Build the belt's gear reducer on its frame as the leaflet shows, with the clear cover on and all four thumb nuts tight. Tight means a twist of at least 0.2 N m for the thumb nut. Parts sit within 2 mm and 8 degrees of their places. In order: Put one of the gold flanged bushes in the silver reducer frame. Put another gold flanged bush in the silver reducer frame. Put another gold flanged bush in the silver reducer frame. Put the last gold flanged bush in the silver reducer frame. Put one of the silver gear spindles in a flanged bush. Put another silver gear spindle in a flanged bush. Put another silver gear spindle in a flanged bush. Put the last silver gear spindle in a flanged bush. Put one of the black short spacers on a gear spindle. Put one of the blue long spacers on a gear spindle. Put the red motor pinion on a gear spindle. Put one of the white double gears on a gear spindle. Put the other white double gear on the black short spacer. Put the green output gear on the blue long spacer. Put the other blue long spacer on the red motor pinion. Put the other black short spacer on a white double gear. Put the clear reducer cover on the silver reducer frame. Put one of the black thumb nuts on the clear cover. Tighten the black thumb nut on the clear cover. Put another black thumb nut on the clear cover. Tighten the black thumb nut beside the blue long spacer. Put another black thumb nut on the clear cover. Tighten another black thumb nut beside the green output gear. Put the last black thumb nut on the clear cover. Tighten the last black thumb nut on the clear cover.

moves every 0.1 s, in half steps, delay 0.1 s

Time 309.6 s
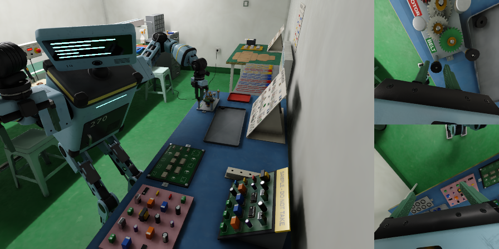C531 R396589380500600500559500581110e323557393 L515652586500600500574500433036e455570627

L500500500500398500500
L500500500500398500500
L500500500502398502500e502478486
L500500500500398502500
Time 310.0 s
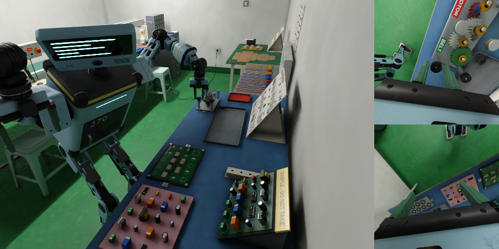C531 R396589380500600500559500581110e323557393 L515652586500600500600500504036e456566624

L500500500500402500500
L500500500500426500500
L500500500500458500483e502494496
L500500500500494500500
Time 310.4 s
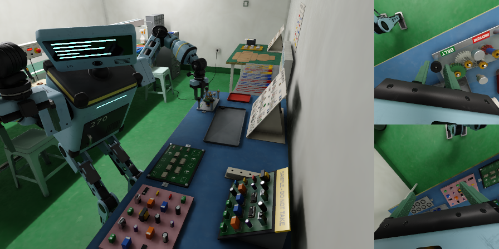C531 R396589380500600500559500581110e323557393 L515652586500600500579500562036e456562621

L500500500500524500500
L502500502500560500500
L502500502500590500500
L502500502500602498500
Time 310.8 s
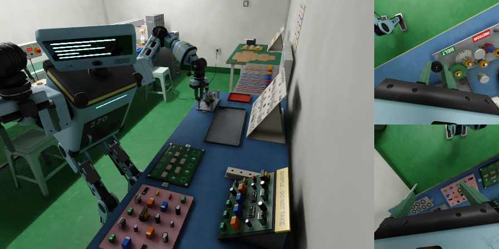C531 R396589380500600500559500581110e323557393 L515652586500600500593500538026e456565623

L502500502500604498490e496528519
L502500502500604498500
L502500502500606498500
L502500502500604498500
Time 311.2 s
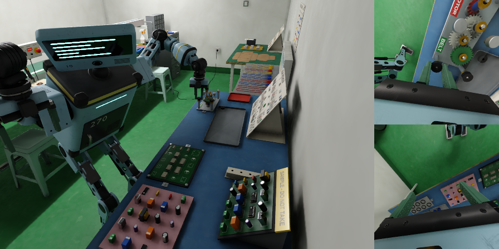C531 R396589380500600500559500581110e323557393 L515652586500600500592500462026e455570626

L502500502498604498500e497524512
L502500502498604498500
L502500502498604498500
L502500502498604498500
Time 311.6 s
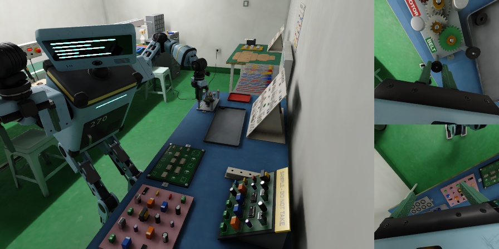C531 R396589380500600500559500581110e323557393 L515652586499600500539500408026e455574628

L502500502498606498500e497520508
L502500500498604498500
L502500500498604498500
L502500500498604498500
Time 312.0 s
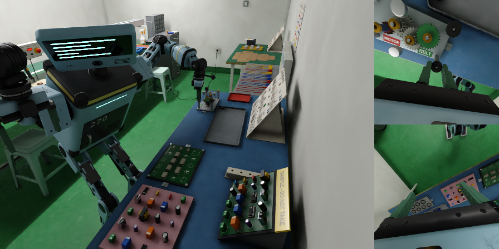C531 R396589380500600500559500581110e323557393 L515652586500600501463500407026e455577629

L502500500498604498500e497520508
L502500500498604500500
L502500500498604500500
L502500500498604500500
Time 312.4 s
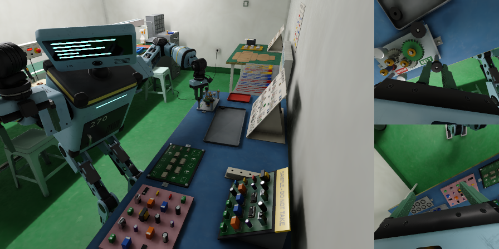C531 R396589380500600500559500581110e323557393 L515652586500600501408500460026e455580631

L502500500498604500500
L502500500498604500500e500514504
L502500500498604500500
L502500500498604500500
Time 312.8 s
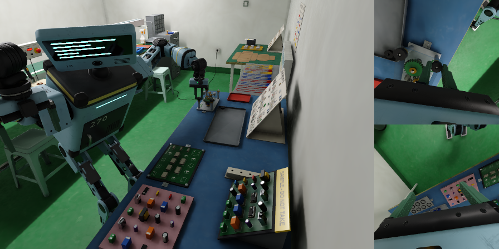C531 R396589380500600500559500581110e323557393 L515652586500600500407500536026e454582631

L502500500500604500500
L502500500500604500500e500512504
L502500500500604500500
L502500500500604500500
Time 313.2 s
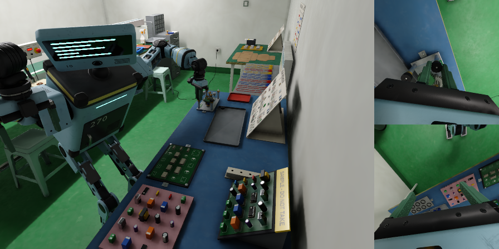C531 R396589380500600500559500581110e323557393 L515652586500600500460500591026e455584632

L502500500498598500500e500512504
L502500500498574500500
L502500500498544500500
L502500500498520498500
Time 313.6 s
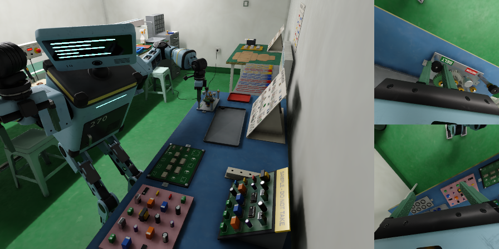C531 R396589380500600500559500581110e323557393 L515652586500600500521500598026e455586632

hold
hold
L502500500500486500515
L502500500500468500510
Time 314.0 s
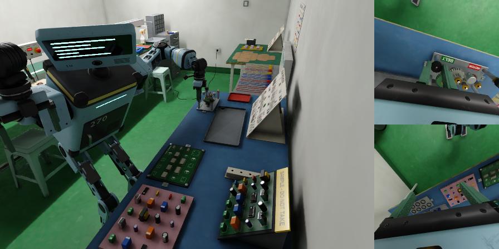C531 R396589380500600500559500581110e323557393 L515652586500600500525500597026e455586632

L502500500498436500500
L500500500500408500500e500496498
L500500500500396500500
L500500500500394500500
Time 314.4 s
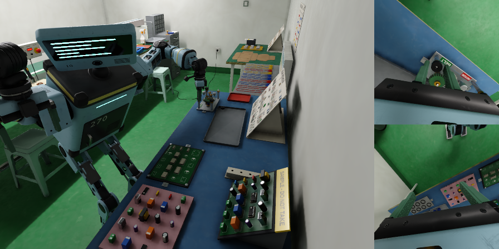C531 R396589380500600500559500581110e323557393 L515652586500600500472500596036e455585632

L500498502500394500500
L498500500500394500500e500494498
L500500500500396500500
L500500500500396500500
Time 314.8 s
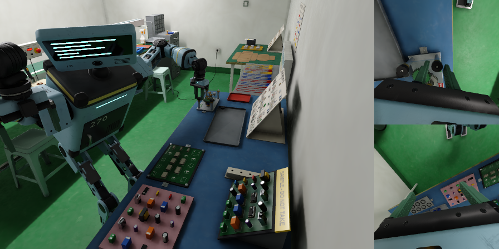C531 R396589380500600500559500581110e323557393 L515652586500600500412500547036e455582632

L500500500500394500500
L500500498500394500500e502492496
L500500500500394502500
L500500500500394502500
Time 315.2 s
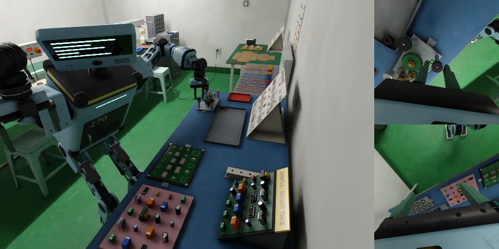C531 R396589380500600500559500581110e323557393 L515652586500600500405500469036e455580631

L500500500502394500500e502490496
L500500500502394500500
L500500500500394500500
L500500500500396500500e498488496
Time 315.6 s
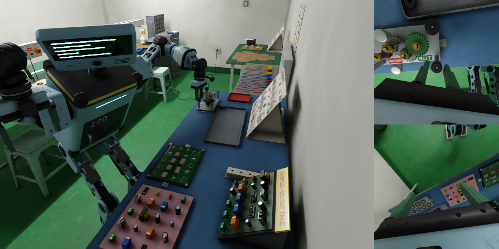C531 R396589380500600500559500581110e323557393 L515652586500600500456500410036e455577629

L500500500500396500500
L500500500500400500500
L500500500500424500500
L500500500500458500464
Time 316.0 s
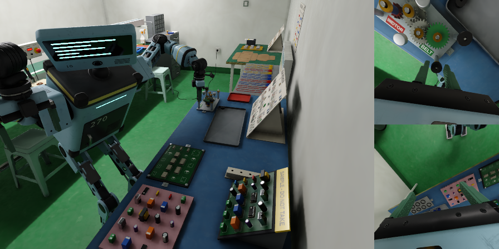C531 R396589380500600500559500581110e323557393 L515652586500600500530500404036e455574628

L500500500500494500500
L500500500500524500500
L500500500500562500500e499516508
L500500500500594500500
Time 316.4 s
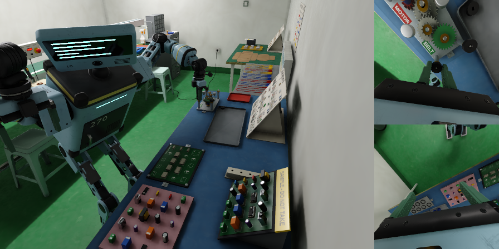C531 R396589380500600500559500581110e323557393 L515652586500600500526500404025e455575629

L500500500500606500500
L500500500500608500500
L500500502500608500500e499518508
L500500502498608500500
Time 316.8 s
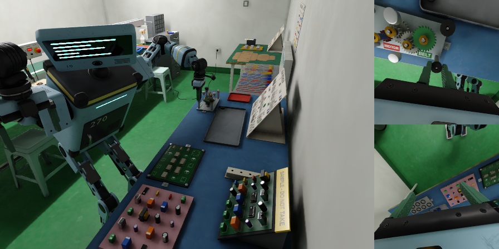C531 R396589380500600500559500581110e323557393 L515652586500600500450500414025e455578630

L500500502498608500500
L500500502498608500500
L500500502498606500500e498512504
L502500502500606500500
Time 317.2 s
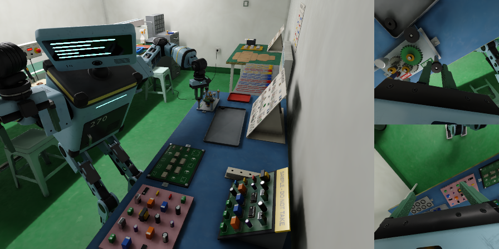C531 R396589380500600500559500581110e323557393 L515652586500600500403500478025e455581631

L502500504500596500500
L502500504500584500500e498512504
L502500504500572500500
L504500504500566500500
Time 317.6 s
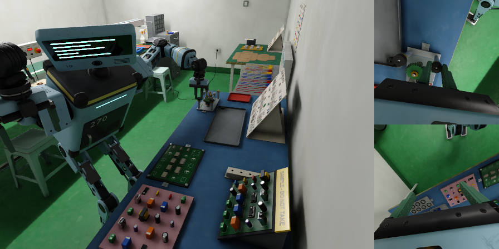C531 R396589380500600500559500581110e323557393 L515652586500600500411500545025e455583632

L504500502500558498500
L502500502500552498500
L502500502500550498500
L502500502500550498500
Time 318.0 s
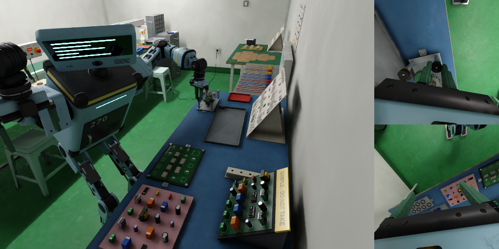C531 R396589380500600500559500581110e323557393 L515652586500600500437500578024e454583632

L504500502500552500500e500510504
L502500502500550500500
L502500502500536498500
L500500500500482500500
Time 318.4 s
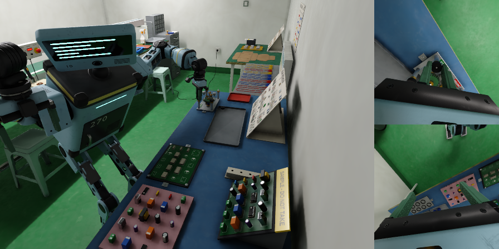C531 R396589380500600500559500581110e323557393 L515652586499600500468500595024e455585632

hold
hold
hold
hold
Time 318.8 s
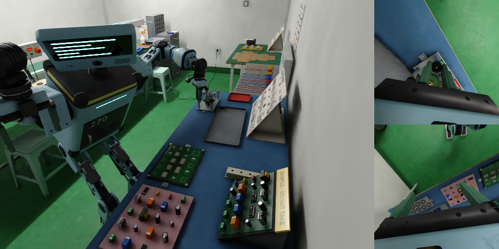C531 R396589380500600500559500581110e323557393 L515652586500600500459500591024e454584632

L500500500500510500500
L500500500500522500500
L500500500500528500500
L500500500500528500500
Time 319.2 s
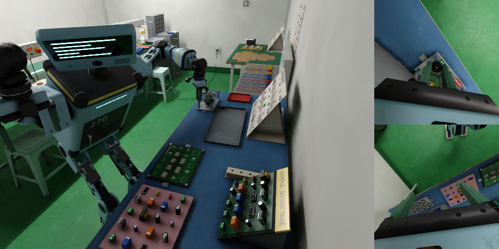C531 R396589380500600500559500581110e323557393 L515652586499600500470500595024e455584632

L500500500500520500500
hold
hold
L500500500500502500514
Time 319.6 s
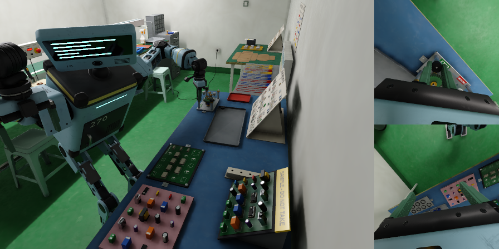C531 R396589380500600500559500581110e323557393 L515652586499600500477500597024e455584632

L500500500500502500508
hold
hold
L500498500
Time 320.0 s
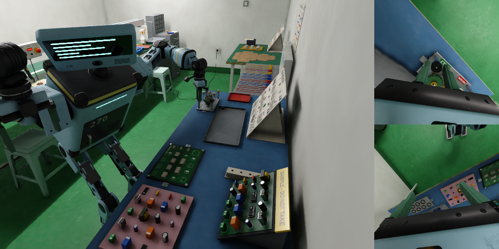C531 R396589380500600500559500581110e323557393 L515652586499600500478500598032e455584632

L500490500
L502478500
L508462499500498500500
L516452500500492500500
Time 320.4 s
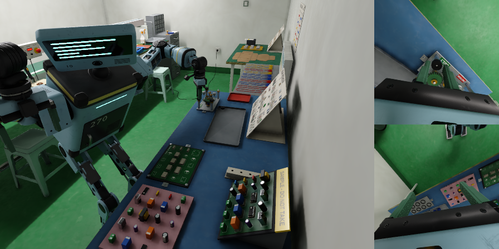C531 R396589380500600500559500581110e323557393 L516647586500600500477500597032e455584632

L522462500500480500500e516510496
L528480499500468500500
L534494498500464500500
L538500500500464500500
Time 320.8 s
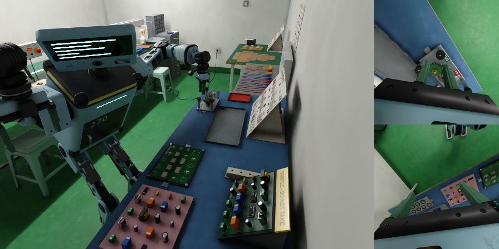C531 R396589380500600500559500581110e323557393 L522642586500600500458500591032e459586631

L540502500500464500500
L540500498500462500504
L538500498502462500500
L538500500502464500500
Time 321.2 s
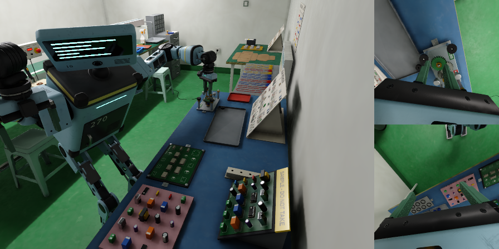C531 R396589380500600500559500581110e323557393 L530642586499600500434500575036e466590628

L538502500500464500500
L538500500500464500500
L536500498500464498500
L536500498502464498500
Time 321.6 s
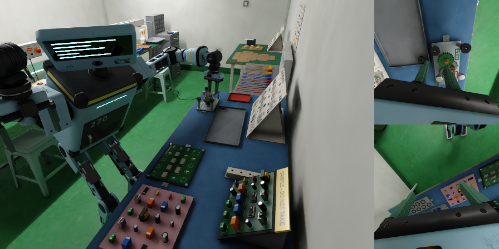C531 R396589380500600500559500581110e323557393 L539642586500600499416500554036e473594625

L538500500502464500503
L540502500500462500500
L540502500500462500495
L538504498502464500500
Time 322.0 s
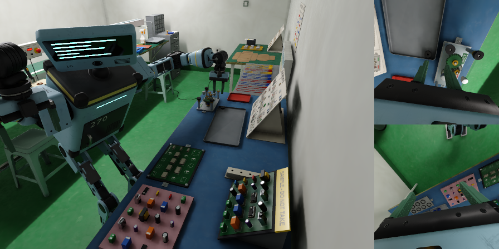C531 R396589380500600500559500581110e323557393 L547642586499600500404499528036e480602621

L534514498502466500500
L528528499500468500500
L520552500500480498500
L514572501
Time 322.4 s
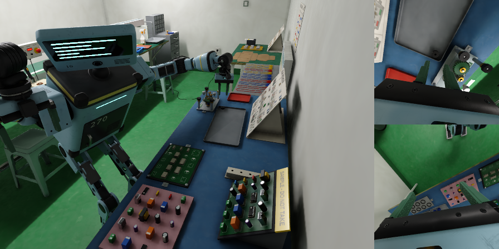C531 R396589380500600500559500581110e323557393 L553649586499600500400499506034e485608617

L506570499
L502556500
L500534500
L498516500
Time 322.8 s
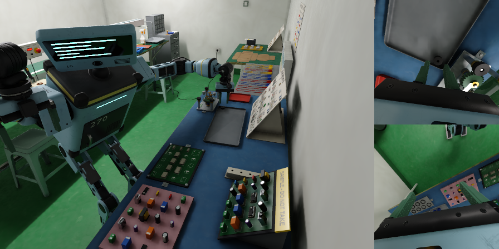C531 R396589380500600500559500581110e323557393 L554661586500600500400500506034e484609617

L500506500
hold
L500500500
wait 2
L500506500
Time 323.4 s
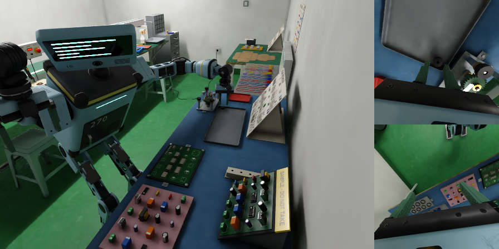C531 R396589380500600500559500581110e323557393 L554662586500600500400500506034e484608618

L498514498500498500500
L498526498
L498532500500498500500
L500526500
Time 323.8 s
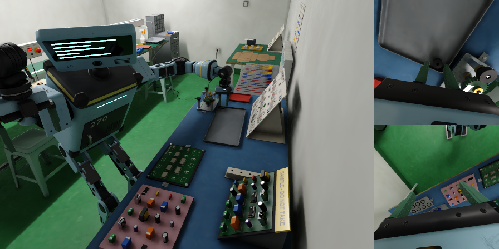C531 R396589380500600500559500581110e323557393 L554666586500600500400500505034e484609618

L500518500
hold
hold
hold
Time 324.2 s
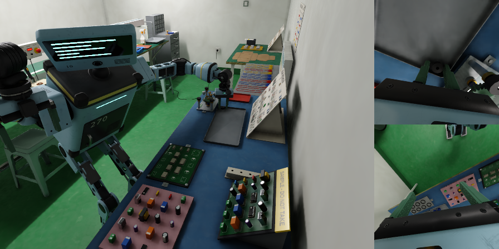C531 R396589380500600500559500581110e323557393 L554669586500600500400500505034e484609618

L500500500500498500466
hold
L500500500500500500500
hold
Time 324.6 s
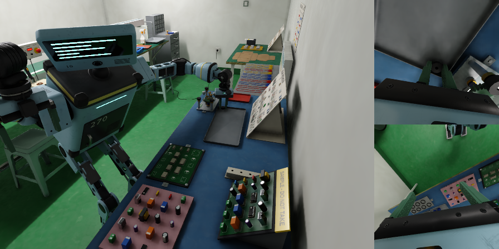C531 R396589380500600500559500581110e323557393 L554669586500600500400500504025e484609618

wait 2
L500492500
L500478500
L500458500
L500440500
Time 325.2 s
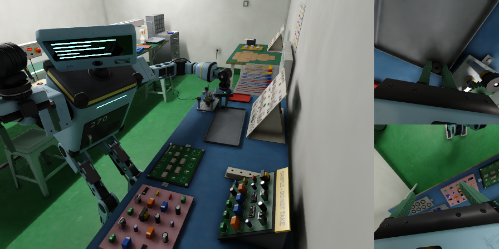C531 R396589380500600500559500581110e323557393 L554666586500600500400500504025e484608618

L500422502
L501412506
L499416524500492500500
L495430547500484500500
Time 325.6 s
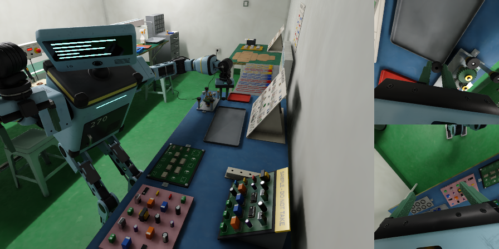C531 R396589380500600500559500581110e323557393 L554648587500600500400500503025e484607618

L493460571500476500500
L493488587500470500500
L492500595500468500500e467464526
L492502593500468500500
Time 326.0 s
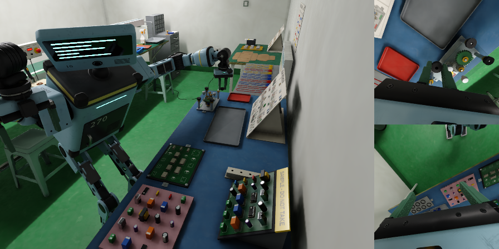C531 R396589380500600500559500581110e323557393 L552641603500600500401500484025e478599623

L491504585500470500500
L492508575502474500500
L495518551502482500500
L499526526500492500500
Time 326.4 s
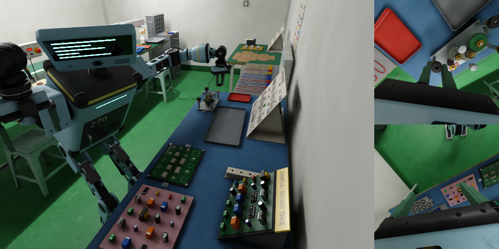C531 R396589380500600500559500581110e323557393 L550642621500600500407500463025e473595625

L499522510
L500512502
L500504500
L500502500
